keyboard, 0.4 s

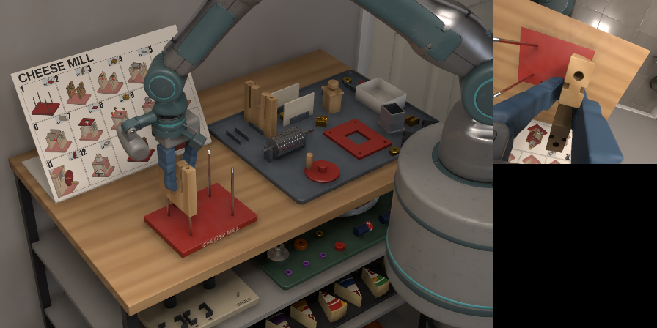R -143 1026 1340, 0 100 1, -79 1 -61, 19. Base. Camera 1165, 0 59 81, 100 -1 0

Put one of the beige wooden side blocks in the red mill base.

> f10 x10
